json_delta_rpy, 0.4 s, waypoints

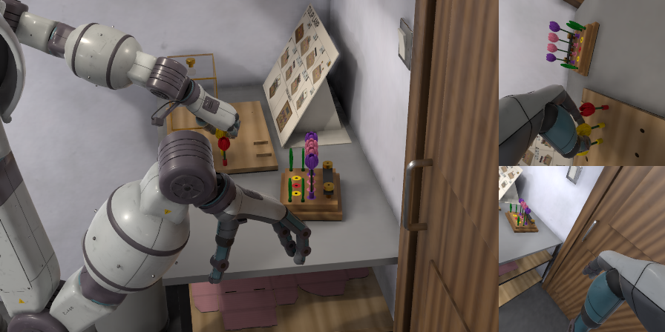R 419 -406 257, 0 0 -100, 100 0 0, 119, tips 21 -13 152, 30 130 154, 6 130 155. L 681 359 90, 35 57 -75, -74 65 15, 11, tips 22 -34 153, 23 -77 155, 9 -54 88. Base. Camera -42 -1424 1068, 36 80 -49, 90 -42 -3

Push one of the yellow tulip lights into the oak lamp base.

{"right": {"position": {"x": -0.1, "y": 0.0, "z": 0.2}}, "left": {"position": {"x": 13.0, "y": -20.0, "z": 36.5}, "rotation": {"roll": 0.0, "pitch": -0.1, "yaw": -6.6}, "grip": 0.00, "thumb": {"thumb_x": 0.2, "thumb_y": -9.5, "thumb_z": -1.9}, "index": {"index_x": 1.9, "index_y": 9.7, "index_z": -2.7}, "middle": {"middle_x": 0.0, "middle_y": -0.4, "middle_z": -5.6}}, "base": {"forward": 0.0, "left": 0.2, "turn_left": 0.0}}
